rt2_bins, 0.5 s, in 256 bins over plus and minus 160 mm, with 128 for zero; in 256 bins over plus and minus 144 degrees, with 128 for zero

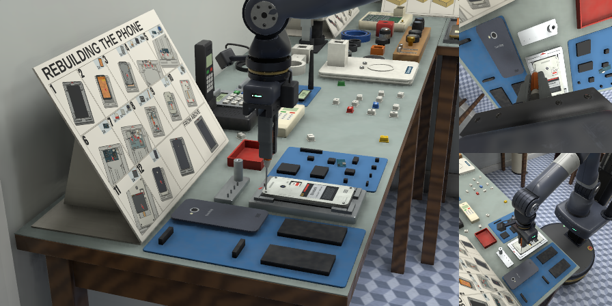R 556 58 99, 0 0 -100, -1 -100 0, 13. Base. Camera 254 1055 537, 32 -86 -39, -94 -34 -2

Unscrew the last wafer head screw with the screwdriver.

0 129 129 128 128 128 75 255 128 128 128
